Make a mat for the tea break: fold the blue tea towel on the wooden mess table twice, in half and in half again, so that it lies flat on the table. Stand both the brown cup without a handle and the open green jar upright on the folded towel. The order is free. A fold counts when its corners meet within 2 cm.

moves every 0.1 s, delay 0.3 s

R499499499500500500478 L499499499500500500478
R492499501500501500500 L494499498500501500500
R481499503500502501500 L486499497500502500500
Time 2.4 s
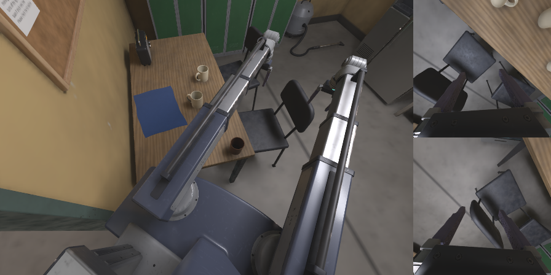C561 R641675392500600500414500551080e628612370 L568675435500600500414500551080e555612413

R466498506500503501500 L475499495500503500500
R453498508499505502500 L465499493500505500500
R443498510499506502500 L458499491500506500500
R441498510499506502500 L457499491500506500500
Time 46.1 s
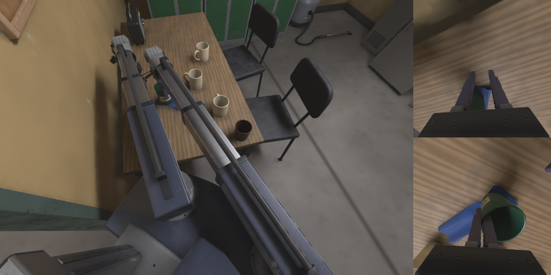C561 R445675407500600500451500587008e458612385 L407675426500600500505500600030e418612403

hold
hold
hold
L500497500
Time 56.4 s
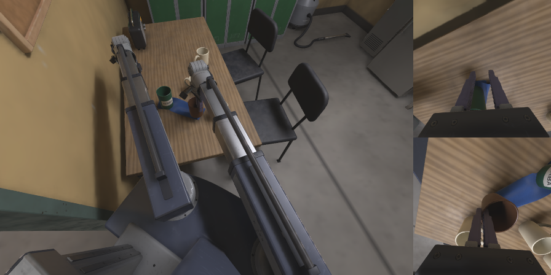C561 R489675387500600500445500583004e499612362 L407675426500600500505500600030e417612403

hold
R501499500
R501499500500500500500
hold
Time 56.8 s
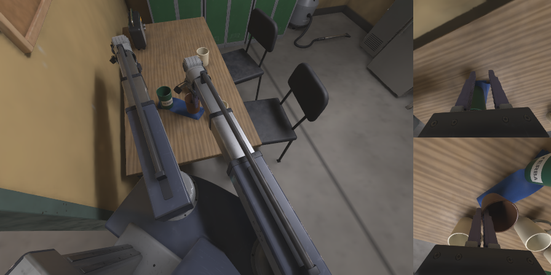C561 R484675392500600500451500587004e494612368 L407675426500600500505500600030e417612403

hold
L501499499
R501503499e499505500 L501503499e500505500
R501511499e499513500 L501511499e500513500
R501519500e499520501 L500519500e500520500
R500521500e499523501 L500521500e500523500
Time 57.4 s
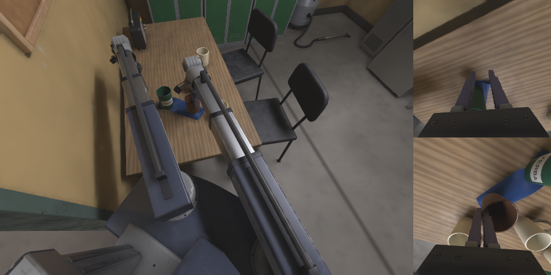C561 R484675392500600500451500587004e494612369 L407675426500600500505500600030e417612403

R500518500e499519501 L501517500e500519500
R501509499e499511500 L501509499e500511500
hold
hold
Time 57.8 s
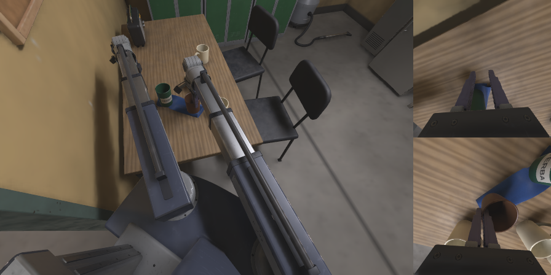C561 R484675392500600500451500587004e494612369 L407675426500600500505500600030e417612403

hold
R501499500
hold
hold
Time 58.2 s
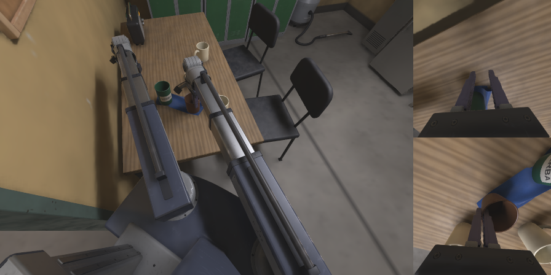C561 R484675392500600500451500587004e494612368 L407675426500600500505500600030e417612403

hold
hold
R501499500500500500528
hold
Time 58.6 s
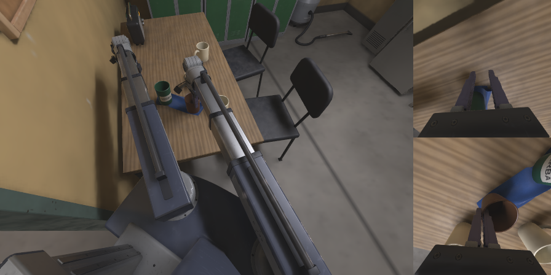C561 R484675392500600500451500587004e494612369 L407675426500600500505500600030e417612403

hold
hold
hold
hold
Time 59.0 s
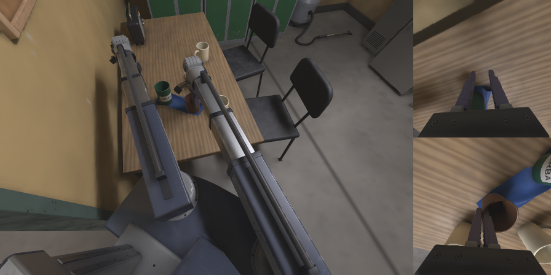C561 R484675392500600500451500587008e494612369 L407675426500600500505500600030e417612403

hold
hold
hold
hold
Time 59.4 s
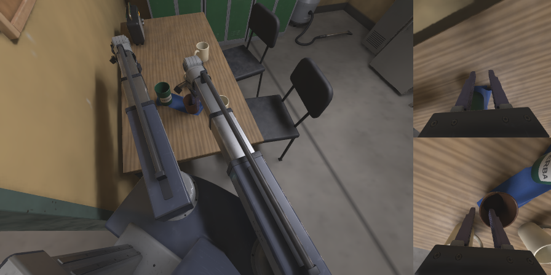C561 R484675392500600500451500587032e494613369 L407675426500600500505500600030e417613403

hold
R500498499 L501497500
R500493499e499494501 L501492500e500494500
R501485499e499486501 L501484500e500486500
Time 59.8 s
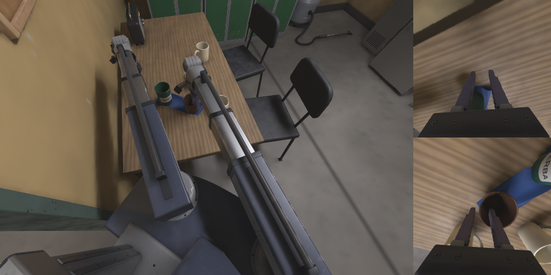C561 R484675392500600500451500587032e494612369 L407675426500600500505500600030e417612403

R501476500e499480501 L500475499e500480500
R501470500e499476501 L500469499e500476500
R501468500e499476501 L500468499e500476500
R501469499e499476501 L501468500e500476500
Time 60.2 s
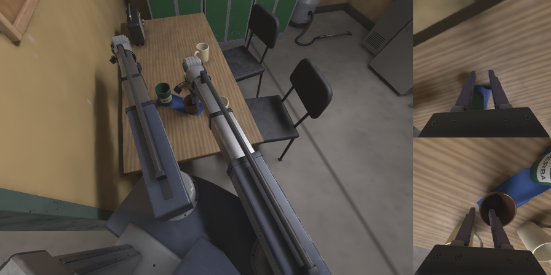C561 R484675392500600500451500587032e494612368 L407675426500600500505500600030e418612403

R501470499e499476501 L501469500e500476500
R500474499e499476501 L501474500e500476500
R500483500e499485501 L501483499e500485500
hold
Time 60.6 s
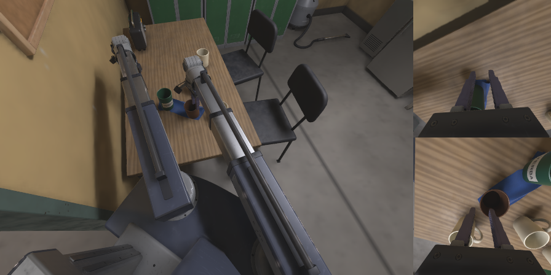C561 R484675392500600500451500587032e494613369 L407675426500600500505500600030e417613403

hold
hold
hold
R508499493500500500540 L501498500500500500540
